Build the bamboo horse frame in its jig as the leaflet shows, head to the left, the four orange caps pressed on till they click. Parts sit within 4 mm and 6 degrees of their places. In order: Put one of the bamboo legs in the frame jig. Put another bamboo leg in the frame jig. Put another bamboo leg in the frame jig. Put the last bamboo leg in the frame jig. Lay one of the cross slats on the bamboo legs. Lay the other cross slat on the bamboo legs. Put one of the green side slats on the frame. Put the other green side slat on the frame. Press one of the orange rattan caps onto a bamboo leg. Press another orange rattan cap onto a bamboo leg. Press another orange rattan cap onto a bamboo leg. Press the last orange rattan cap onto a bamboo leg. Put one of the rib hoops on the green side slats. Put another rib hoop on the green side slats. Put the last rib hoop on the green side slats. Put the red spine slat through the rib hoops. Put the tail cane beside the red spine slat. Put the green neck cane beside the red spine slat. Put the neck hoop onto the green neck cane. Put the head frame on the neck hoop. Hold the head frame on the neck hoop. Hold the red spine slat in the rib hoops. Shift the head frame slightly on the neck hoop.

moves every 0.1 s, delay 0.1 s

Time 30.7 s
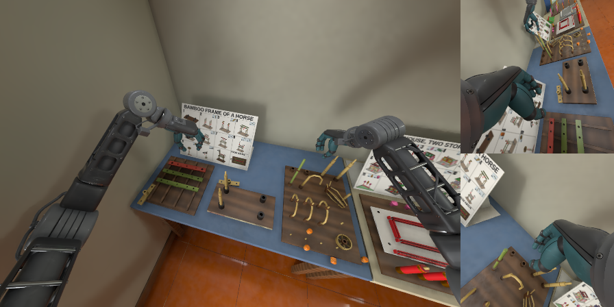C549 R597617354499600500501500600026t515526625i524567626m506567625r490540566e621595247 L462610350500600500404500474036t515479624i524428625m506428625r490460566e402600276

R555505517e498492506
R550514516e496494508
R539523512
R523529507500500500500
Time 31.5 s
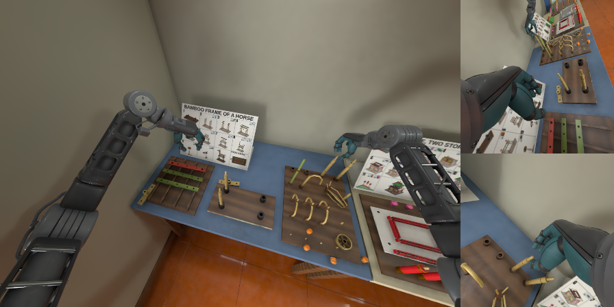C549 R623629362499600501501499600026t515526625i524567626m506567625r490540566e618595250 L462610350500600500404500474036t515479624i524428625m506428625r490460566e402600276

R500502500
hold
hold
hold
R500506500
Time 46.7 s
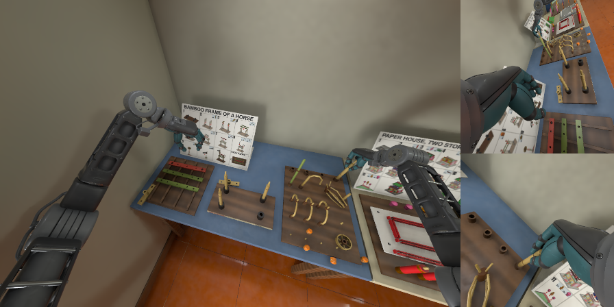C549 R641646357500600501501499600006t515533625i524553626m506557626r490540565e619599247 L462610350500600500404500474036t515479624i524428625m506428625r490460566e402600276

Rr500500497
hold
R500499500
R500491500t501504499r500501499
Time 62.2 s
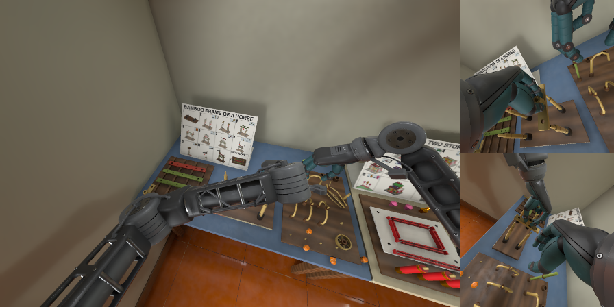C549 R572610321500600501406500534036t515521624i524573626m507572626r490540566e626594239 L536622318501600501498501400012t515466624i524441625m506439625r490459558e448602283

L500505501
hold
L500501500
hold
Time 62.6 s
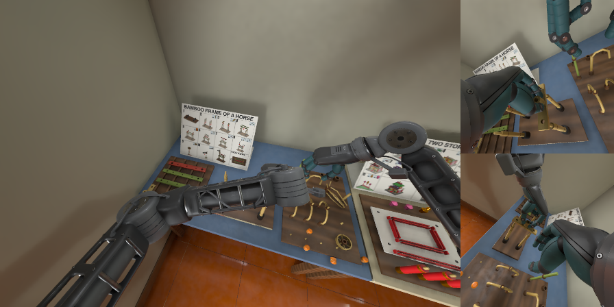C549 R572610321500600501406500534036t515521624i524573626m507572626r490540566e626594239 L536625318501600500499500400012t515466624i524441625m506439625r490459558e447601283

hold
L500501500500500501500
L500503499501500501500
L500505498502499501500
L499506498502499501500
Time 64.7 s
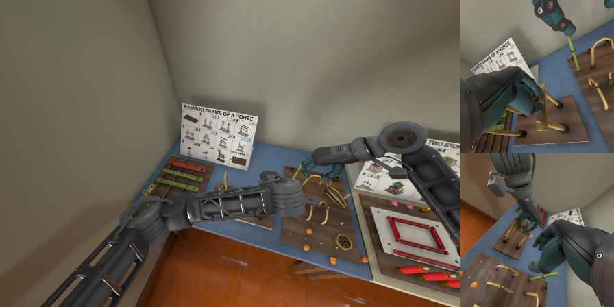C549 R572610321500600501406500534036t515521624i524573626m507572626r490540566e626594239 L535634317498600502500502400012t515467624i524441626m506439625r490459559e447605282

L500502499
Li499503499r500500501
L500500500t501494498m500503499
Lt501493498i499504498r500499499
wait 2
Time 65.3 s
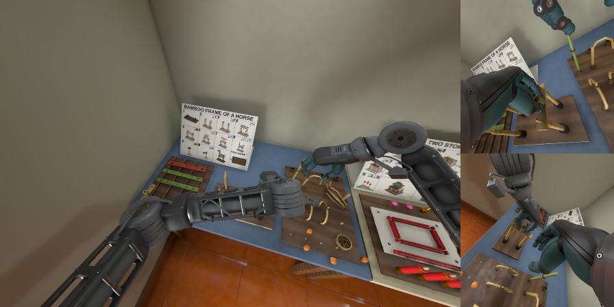C549 R572610321500600501406500534036t515521624i524573626m507572626r490540566e626594239 L535634317498600502500502400011t515466624i524441626m506439625r490458559e447605282

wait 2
Lt501494498
Lt500497500i500501500m500501500
Lt500501500i500499500m500499500
L500499500t500503500i500497500m500497500
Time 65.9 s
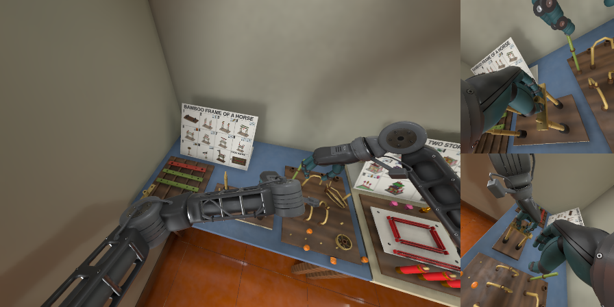C549 R572610321500600501406500534036t515521624i524573626m507572626r490540566e626594239 L535634317498600502500502400012t515467624i524440625m506439625r490458559e447605282

Lt500505500i500495500m500495500
Lt500509500i500491500m500491500r500501502
Lt500507500m500494500r500501505
Lr500501505
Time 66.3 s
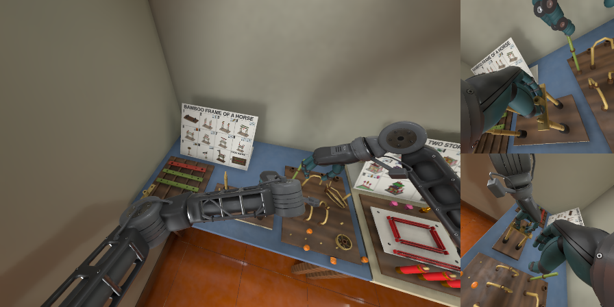C549 R572610321500600501406500534036t515521624i524573626m507572626r490540566e626594239 L535634317498600502500502400026t515473625i524434625m506432625r490458559e447605282

Lr500501505
hold
hold
L500494500r500500501
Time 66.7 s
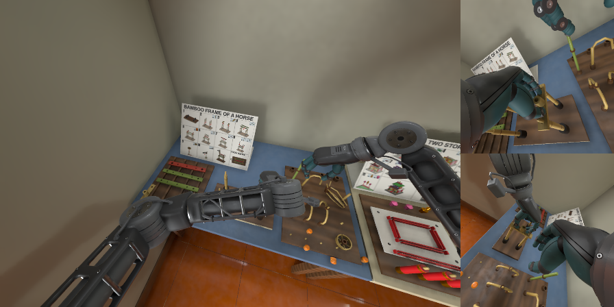C549 R572610321500600501406500534036t515521624i524573626m507572626r490540566e626594239 L535634317498600502500502400031t515476624i524430625m506431625r490460565e447605282

L499486500
L500480500
L500480500
L500486500
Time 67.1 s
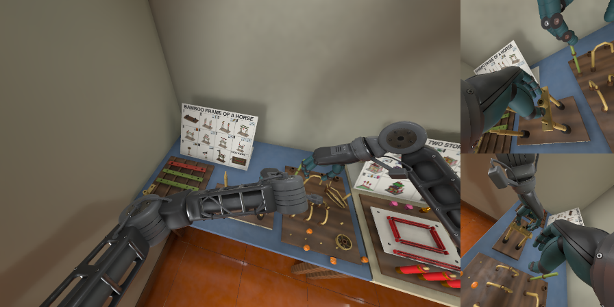C549 R572610321500600501406500534036t515521624i524573626m507572626r490540566e626594239 L535628317499600503500503400031t515476624i524430625m506431625r490460566e448603282

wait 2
L500500500
hold
R500499500 L500499500
R500495500e500495500 L500496500e500495500
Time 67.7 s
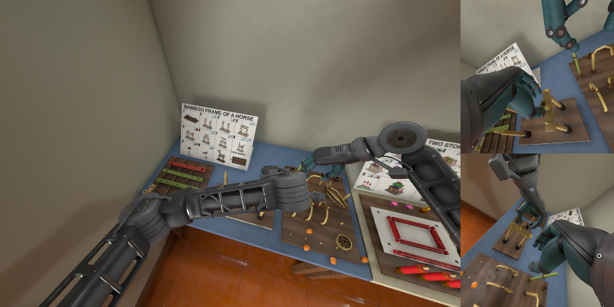C549 R572610321500600501406500534036t515521624i524573626m507572626r490540566e626594239 L535626317498600502500502400031t515476624i524430625m506431625r490460566e448602283

R500489500e500489500 L500489500e500488500
R500482500e500481500 L500481500e500480500
R500476500e500477500 L500476501e500476500
R500471500e500474501 L500471500e500473501
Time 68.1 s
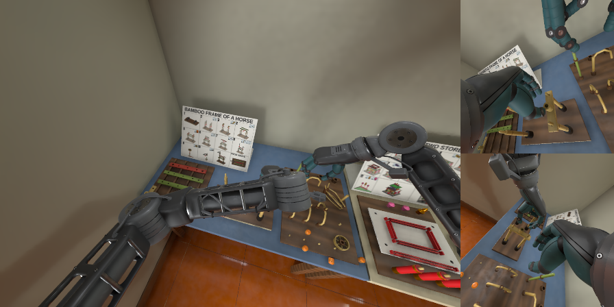C550 R572606314500600501406500535036t515521624i524573626m507572626r490540566e625591232 L535622311498600502499502400031t515476624i524430625m506431625r490460566e448599277

R500472500e500475502 L500472500e501475501
R500477500e500478501 L500476500e500478500
R500478500e500478500 L500478500e500479500
R500479500e500479500 L500479500e500479500
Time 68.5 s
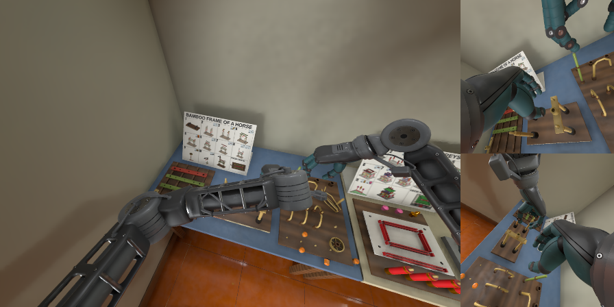C549 R572606319500600501406500535036t515521624i524573626m507572626r490540566e625593237 L535622315498600502499502400031t515476624i524430625m506431625r490460566e447601282

R500479500e500479500 L500479500e500479500
R500480500e500480500 L500480500e500479500
R500480500e500479500 L500480500e500479500
R500480500e500479500 L500480500e500480500
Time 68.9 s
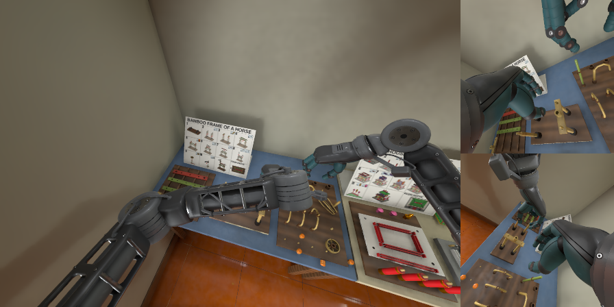C550 R571605319500600501406500535036t515521624i524573626m507572626r490540566e624592237 L533622315498600502499502400031t515476624i524430625m506431625r490460566e446600282

R500479500e500479500 L500479500e500480500
R500480500e500480500 L500480500e500480500
R500483500e500481499 L500483500e499481500
R500488500e500483498 L500488500e499484499
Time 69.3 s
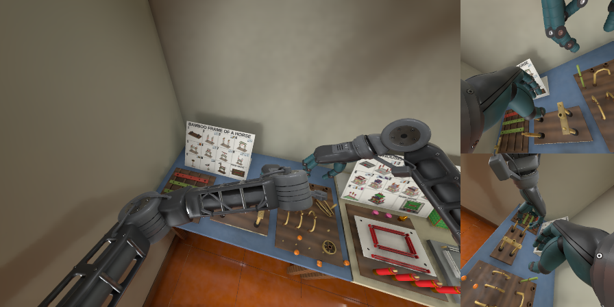C549 R569604317500600501406500535036t515521624i524573626m507572626r490540566e623590235 L532621314498600502499502400031t515476624i524430625m506431625r490460566e445598280

Le499491499
L500499500
hold
hold
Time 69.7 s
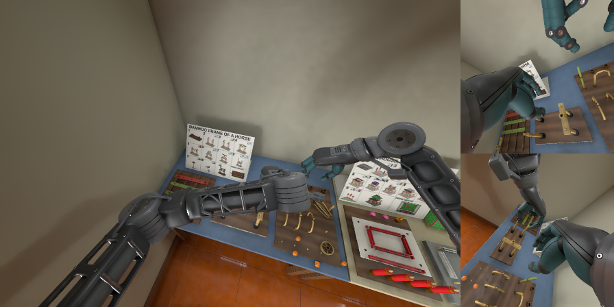C551 R573610319500600501406500534036t515521624i524573626m507572626r490540566e627594237 L536626315498600502500502400031t515476624i524430625m506431625r490460566e448602280

hold
L499500500500499500500
L493503501500497500500e493497502
L485508502500494499500e486494504
L473514504500490499500e477497504
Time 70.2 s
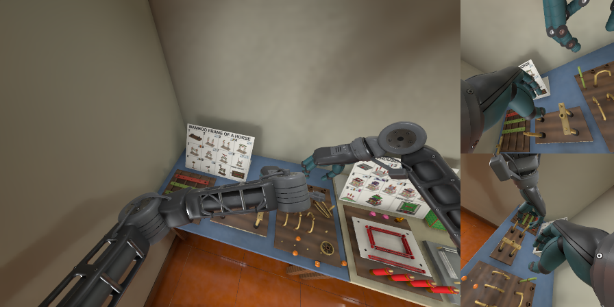C551 R573610319500600501406500534036t515521624i524573626m507572626r490540566e627594237 L535627315498600502502502400031t515476624i524430625m506431625r490460566e448602281

L463520505500487500500e470499503
L454525506500484500500e466504500
L450526507500482500500e465508497
L449528507499482500500
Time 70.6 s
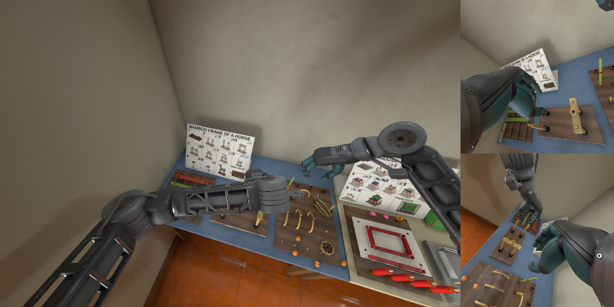C551 R573610319500600501406500534036t515521624i524573626m507572626r490540566e627594237 L521634317499600503519503402031t515476624i524430625m506431625r490460566e436601282

L450528507499482500500
L449527507500481500500
L449527507500481500500
L449527507500482500500e469510488
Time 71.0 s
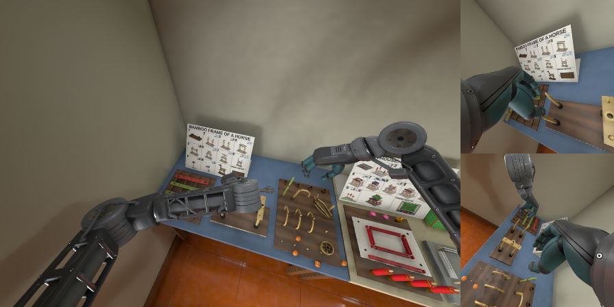C551 R573610319500600501406500534036t515521624i524573626m507572626r490540566e627594237 L501645320499600502544502410031t515476624i524430625m506431625r490460566e423607278

L449528507500482500500e469508487
L449528507500481500500e471508486
L449528507500481500500e473508485
L449527507500482500500
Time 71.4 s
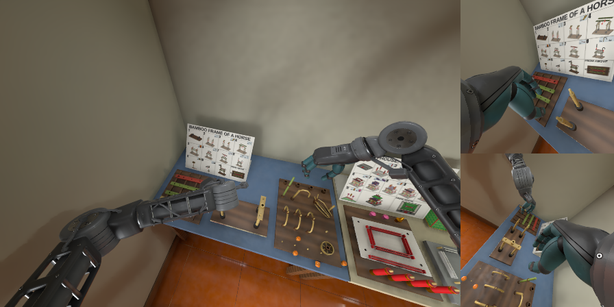C551 R573609319500600501406500534036t515521624i524573626m507572626r490540566e627594237 L480656322499600501565502424031t515476624i524430625m506431625r490460566e411611272

L449527507500482500500
L449527506500482499500
L449527507500481499500
L449527507500481500500e482502487
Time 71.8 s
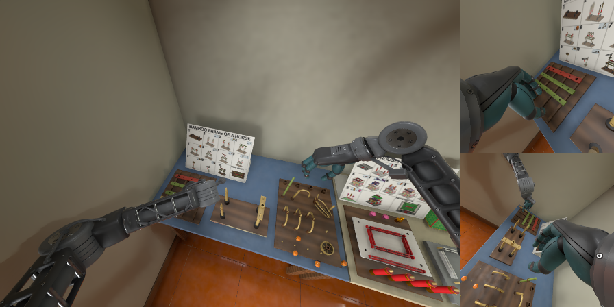C551 R573610319500600501406500534036t515521624i524573626m507572626r490540566e627594237 L459667325500600501582501443031t515476624i524430625m506431625r490460566e401614266

L449528507500482500500
L449527507500482500500
L449528506500482500500
L449527507500481500500
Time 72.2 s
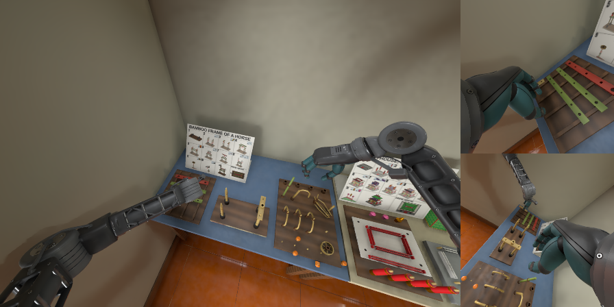C551 R573610319500600501406500534036t515521624i524573626m507572626r490540566e627594237 L436680328500600501595500470031t515476624i524430625m506431625r490460566e393616259

L448527507500481500500e492501493
L449527507500482499500
L450527506500482499500
L453525505500483500500
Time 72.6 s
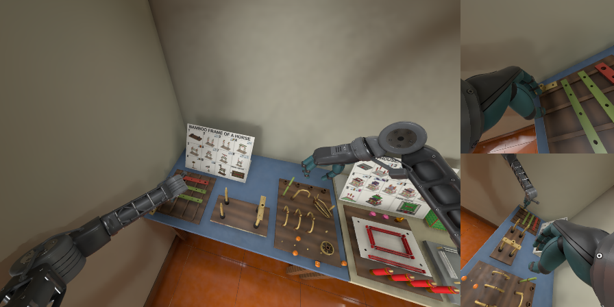C551 R573610319500600501406500534036t515521624i524573626m507572626r490540566e627594237 L418689330501600500600499492031t515476624i524430625m506431625r490460566e391617257

L457522505500485500500
L467517505500488500500
L477513503500492500500
L487507502501495500500
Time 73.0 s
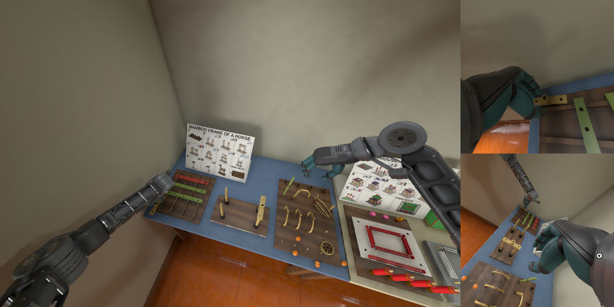C551 R573609319500600501406500534036t515521624i524573626m507572626r490540566e627594238 L401699332501600500599499514031t515476624i524430625m506431625r490460566e393619256

L492504501
L496502500500499500500
L499501500
hold
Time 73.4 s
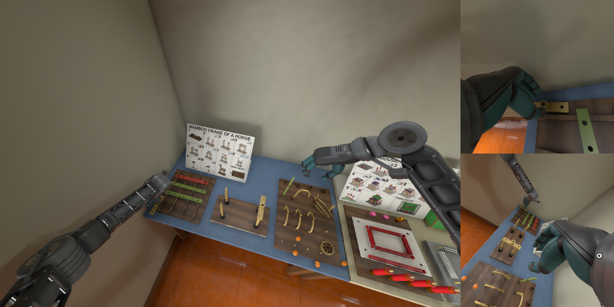C551 R573609319500600501406500534036t515521624i524573626m507572626r490540566e627594238 L397701333501600501598498518031t515476624i524430625m506431625r490460566e394619257

hold
hold
L501507500500500501500
L502515501
L503519501500500501500
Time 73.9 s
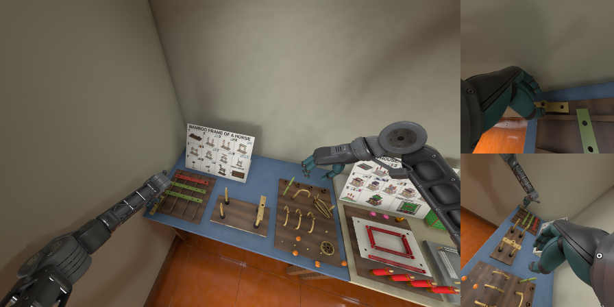C551 R573609319500600501406500534036t515521624i524573626m507572626r490540566e627594238 L397702333501600500598499518031t515476624i524430625m506431625r490460566e394619257

L501517501
L500510500
hold
hold
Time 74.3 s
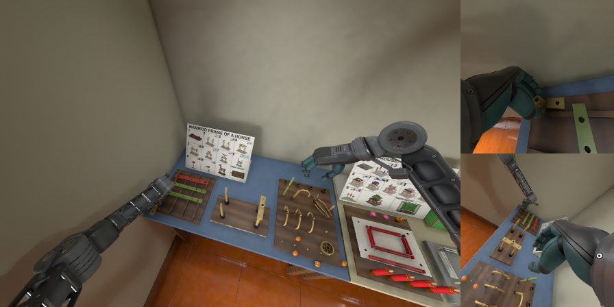C551 R573609319500600501406500534036t515521624i524573626m507572626r490540566e627594238 L397708333500600500598500519031t515476624i524430625m506431625r490460566e399622258

Lt500495500i500505500m500504500
hold
Li500505500m500504500
Lt500495500i500506500m500504500
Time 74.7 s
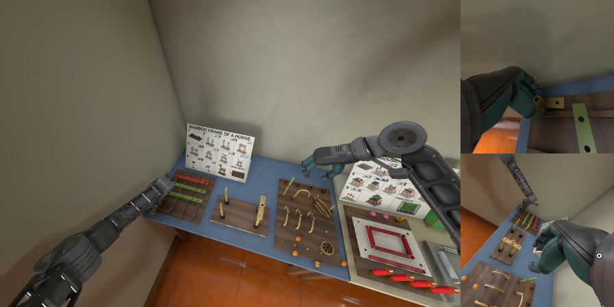C551 R573609319500600501406500534036t515521624i524573626m507572626r490540566e627594238 L398708333500600501598500519022t515472624i524435625m506434625r490460566e399622258

Li500505500m500504500
Lt500496500i500506500m500504500
Lt500496500i500506500m500504500
Lt500495500i500504500m500504500
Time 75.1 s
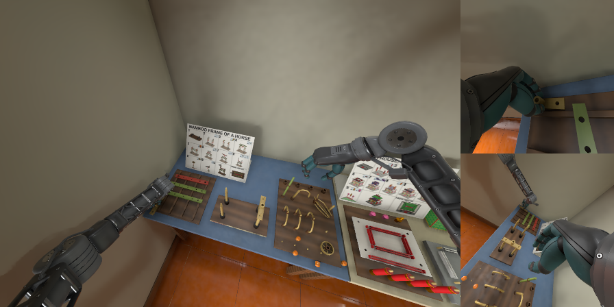C551 R573609319500600501406500534036t515521624i524573626m507572626r490540566e627594238 L397708333500600500598500519014t515468624i524440626m506438625r490460566e399622258

Lt500501500i499500499m500504500
Lt501496499i499503499m500501500
Lt501492497i499505498m500502498r500500497
Lt501493498i500504499m500500499
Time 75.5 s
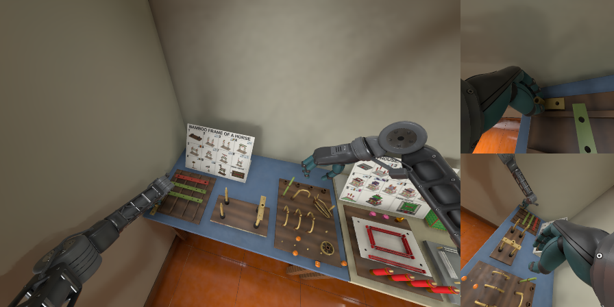C551 R573609319500600501406500534036t515521624i524573626m507572626r490540566e627594238 L398708333500600500598500519013t515468625i524442626m506440626r490460566e399622258

Lr500500497
Lt501496499r500500497
L500495500i499503499m500502499e497495501
L501487500e492492501
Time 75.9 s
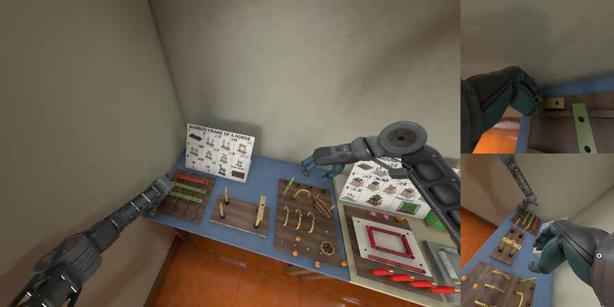C551 R573609319500600501406500534036t515521624i524573626m507572626r490540566e627594237 L398708333500600500598500518012t515467624i524442626m506439625r490459561e398621258

L504477502500503500500t501495499r500499499
L510471502500508500500r500499499
L518470504500516500500
L525475505500523500500
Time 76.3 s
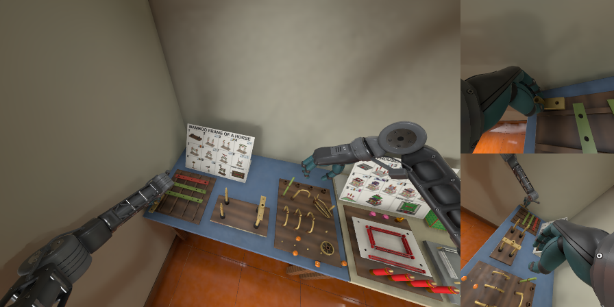C551 R573610319500600501406500534036t515521624i524573626m507572626r490540566e627594237 L401697334500600501600500507011t515467624i524442626m506440625r490459560e392618257

L529481506500528500500t500494498i499504499r500500499
L532483506500530500500
L532484506500530500500m500502499
L533484507500530500500t501494499e491490500
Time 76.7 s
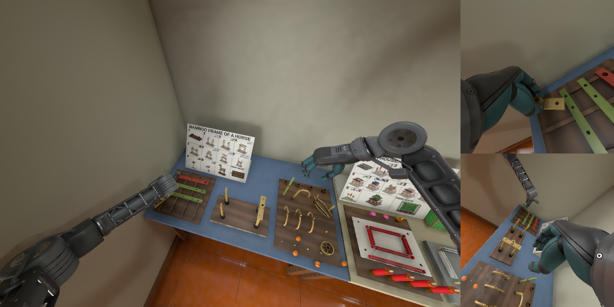C551 R573610319500600501406500534036t515521624i524573626m507572626r490540566e627594237 L414690336500600501595500468011t514467624i524442626m506439625r490459559e388615256

L533484506500530500500m500503499r500499499e492489501
L532483506500530500500
L532484505500530499500
L533484504500530499500
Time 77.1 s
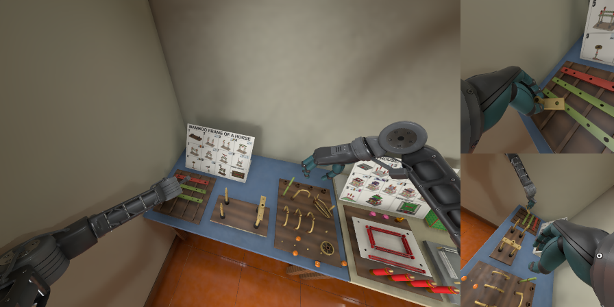C551 R573609319500600501406500534036t515521624i524573626m507572626r490540566e627594237 L425684338500600501576501436011t514467624i524442626m506440625r490458558e386612256

L532483503500529500500
L532484502500529500500
L532484501500530500500e494488502
L532484500500530499500
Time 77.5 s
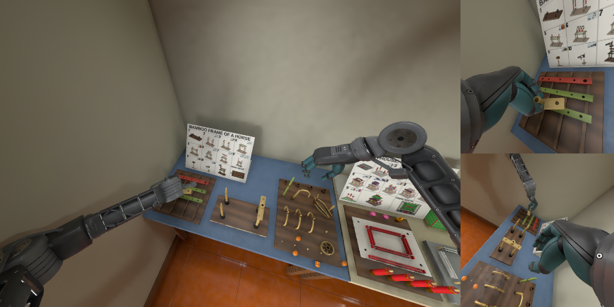C551 R573610319500600501406500534036t515521624i524573626m507572626r490540566e627594237 L438678339500600501544500410011t514467625i524442626m506440625r490458558e384609256

L532483499501530499500
L532484498500530499500
L532483496500530500500
L531483495500529500500
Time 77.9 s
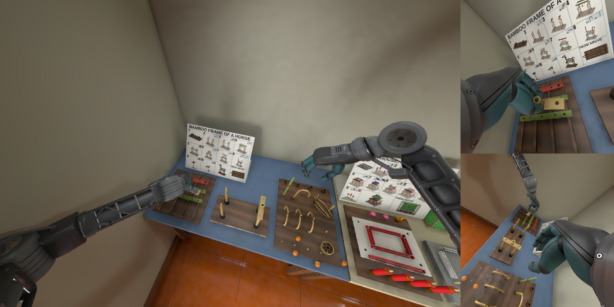C551 R573610319500600501406500534036t515521624i524573626m507572626r490540566e627594237 L453670339501600501498501400011t514467625i524442626m506440625r490458558e382604257

L532483494501529500500
L531484493500530499500
L532484492500530499500e503488509
L531484491500530500500
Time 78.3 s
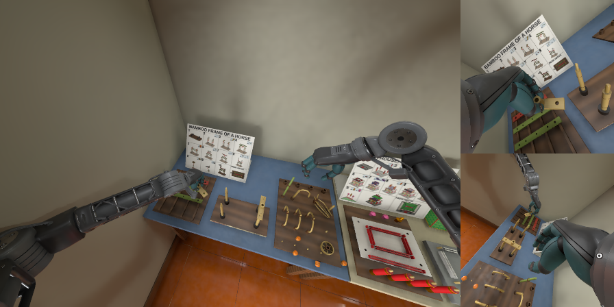C551 R573610319500600501406500534036t515521624i524573626m507572626r490540566e627594238 L464664336501600501462501407011t514467625i524442626m506440625r490458558e382601259

L532483490500530500500
L532483490500530500500
L531484490500530500500
L531484490500530500500
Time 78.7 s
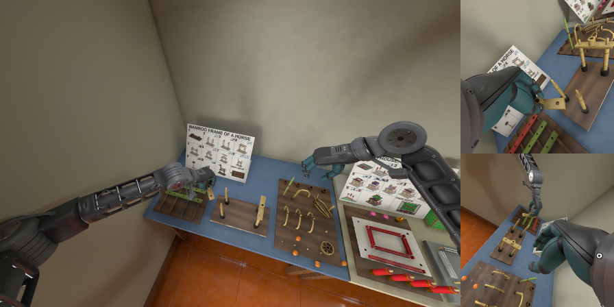C551 R573610319500600501406500534036t515521624i524573626m507572626r490540566e627594238 L477658332501600501428501431011t514467625i524443626m506440625r490458558e385597263

L530486490500530500500
L528490491500530500500
L522500493500524500500
L516512494500515500500
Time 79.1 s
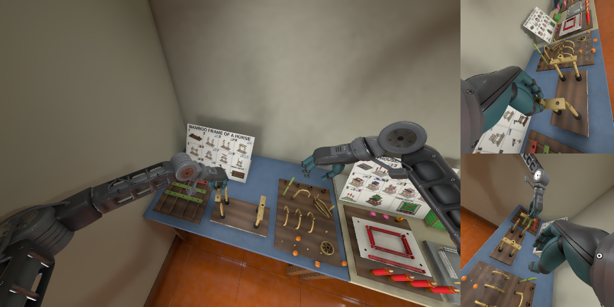C551 R573609319500600501406500534036t515521624i524573626m507572626r490540566e627594238 L489653329501600500406501466011t514467625i524443626m506440625r490458558e392596269

L510518496
L505515498500502500500
L501509500e502500501
L500504500
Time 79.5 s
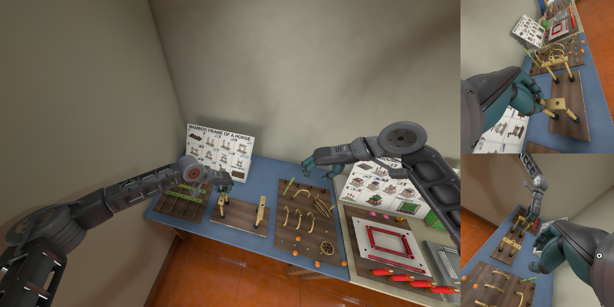C551 R573609319500600501406500534036t515521624i524573626m507572626r490540566e627594238 L492659327501600500403501475011t514467625i524443626m506440625r490458558e396599271

hold
L500501500
hold
hold
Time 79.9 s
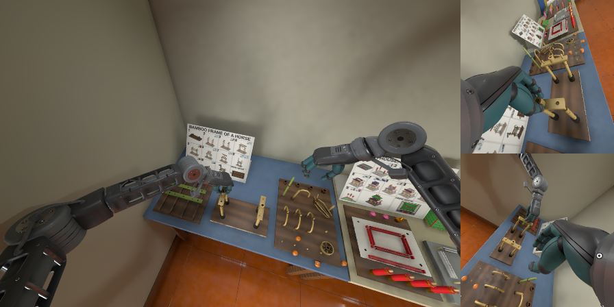C551 R573610319500600501406500534036t515521624i524573626m507572626r490540566e627594237 L492659327501600500403501475011t514467625i524443626m506440625r490458558e396599271

hold
L500501499499502500500
L500502497497504499500
L500503497497505498500
L500503498498504498500
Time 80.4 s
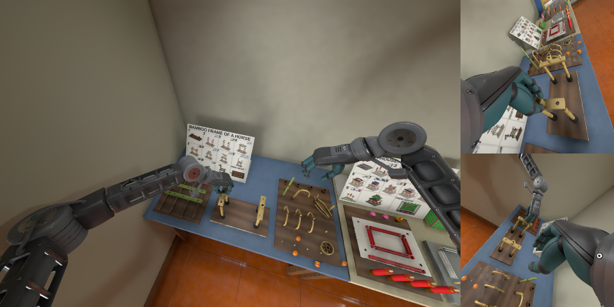C551 R573610319500600501406500534036t515521624i524573626m507572626r490540566e627594237 L492660327502600498402502478011t514467625i524443626m506440625r490458558e397599271

L500503499
L500503500499501500500
L500504500
L500504500
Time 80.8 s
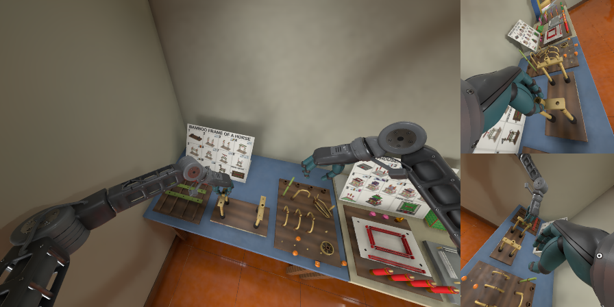C551 R573610319500600501406500534036t515521624i524573626m507572626r490540566e627594237 L492661326503600496402503481011t514467625i524443626m506440625r490458558e397601271

L500505500
L500505500
L500506500
L500506500
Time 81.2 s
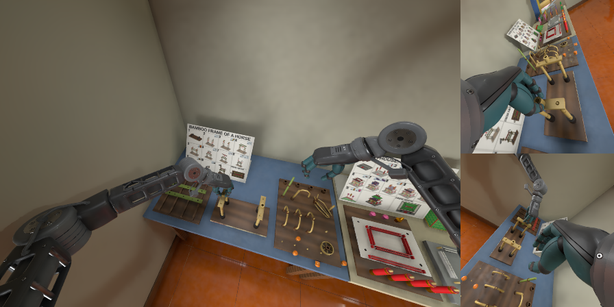C551 R573610319500600501406500534036t515521624i524573626m507572626r490540566e627594237 L492663326503600496402503481011t514467625i524443626m506440625r490458558e398601271

L500506500
L500505500
L500505500
L500506500
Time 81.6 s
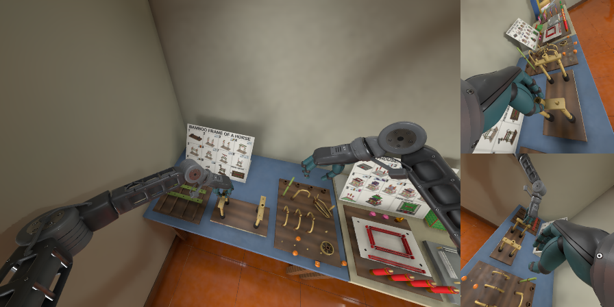C551 R573610319500600501406500534036t515521624i524573626m507572626r490540566e627594237 L492665326503600496402503481011t514467625i524443626m506440625r490458558e398603271

L500506500
L500506500500499500500
L500504500
L500503500
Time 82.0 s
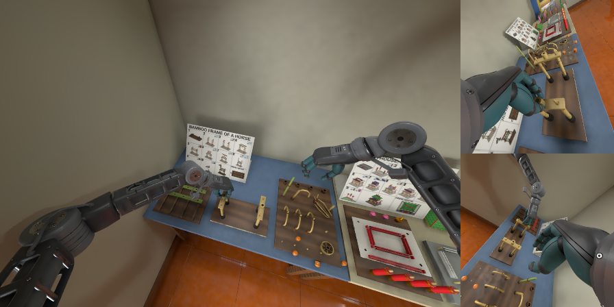C551 R573610319500600501406500534036t515521624i524573626m507572626r490540566e627594237 L492668326504600496402503480011t514467625i524443626m506440625r490458558e399604270

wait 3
L499501500t501497499i500502500m500501500
Lt501500500i500500501m500501500
Lt500502500i500498500m500498500
Lt500504500i500496499m500496500
Lt500509500i500485500m500489500r500501502
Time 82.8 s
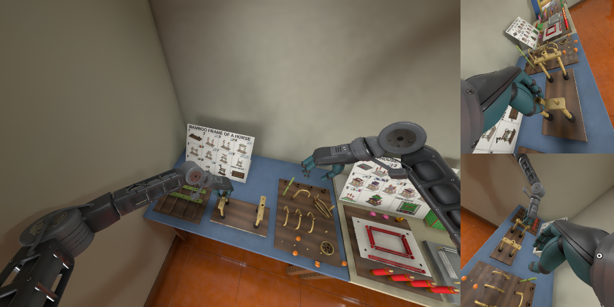C551 R573610319500600501406500534036t515521624i524573626m507572626r490540566e627594237 L492668327504600496402503480013t515468625i524442627m506439625r490458558e399604270

Li500488499r500502504
Lt500505500i499493500m500495500r500501505
Lr500501505
Lm500502500
